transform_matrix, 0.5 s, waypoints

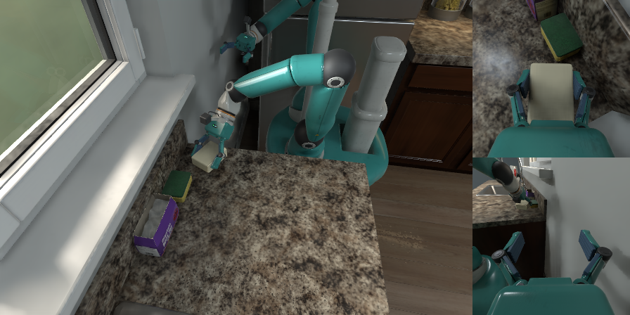R 390 -53 155, 34 94 -7, 94 -33 11, 96. L 381 429 52, 32 64 -69, 89 -45 0, 69. Camera 154 1002 688, 15 -68 -72, -98 -19 -3
right matrix: -0.083 0.937 0.341 0.390 0.104 -0.332 0.938 -0.053 0.991 0.113 -0.070 0.155; gripper: 0.096
left matrix: 0.312 0.894 0.322 0.381 0.621 -0.448 0.643 0.429 0.719 -0.001 -0.695 0.052; gripper: 0.069

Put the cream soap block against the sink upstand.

right matrix: -0.083 0.937 0.340 0.390 0.104 -0.331 0.938 -0.053 0.991 0.114 -0.070 0.155
left matrix: 0.127 0.984 0.127 0.405 0.682 -0.180 0.709 0.413 0.720 -0.004 -0.694 0.026; gripper: 0.060
